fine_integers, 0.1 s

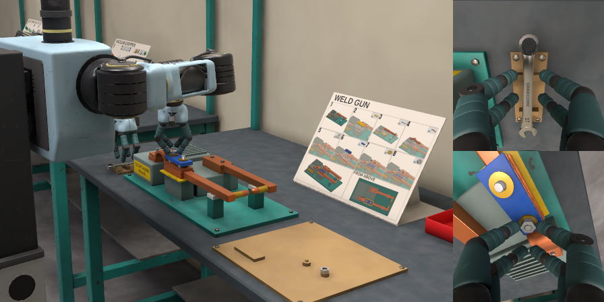R 446 148 129, 10 14 -99, -81 59 0, 19, tips 19 -18 131, 19 17 131, -19 9 127, -19 -9 127. L 449 426 40, 0 0 -100, 11 99 0, 27, tips 19 22 131, 19 -22 131, -19 -22 131, -19 22 131. Base. Camera -527 -1288 611, 61 75 -27, 78 -63 1
44599,14832,12947,-13586,26608,1181,1862,1880,-1772,13054,1857,1710,13053,-1857,937,12746,-1857,-888,12745,44858,42627,4026,-1741,-31340,37,2718,1876,2154,13101,1857,-2184,13093,-1857,-2168,13095,-1857,2159,13078,0,0,0

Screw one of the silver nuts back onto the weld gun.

43547,15217,12932,-21868,20722,1955,1841,1880,-1725,13044,1857,1647,13052,-1857,977,12743,-1857,-931,12744,44863,42668,4005,-1739,-31340,29,2750,1875,2176,13106,1857,-2249,13140,-1857,-2234,13143,-1857,2218,13164,9,-21,-2
